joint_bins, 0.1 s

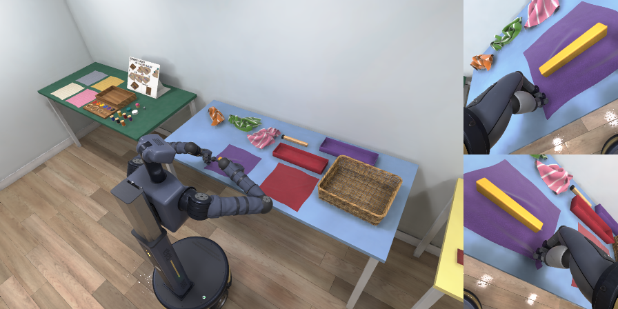R joints 61 39 -68 125 40 -97 74, 474 -111 32, -6 0 -100, 100 -1 -6, 0, tips 12 49 123, 21 46 124, 3 52 128, -13 47 122, -27 49 110. L joints 60 40 -66 125 41 -96 71, 477 116 32, -7 0 -100, -100 1 7, 0, tips 14 -49 124, 22 -47 124, 4 -46 125, -13 -47 122, -27 -49 110. Torso joints 581. Base. Camera -409 -896 1336, 54 49 -69, 59 -80 -10

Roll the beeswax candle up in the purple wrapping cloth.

129 127 130 126 132 128 126 0 128 128 128 128 128 128 128 128 128 128 128 128 128 128 128 128 129 129 128 130 128 127 0 128 128 128 128 128 128 128 128 128 128 128 128 128 128 128 128 128 128 128
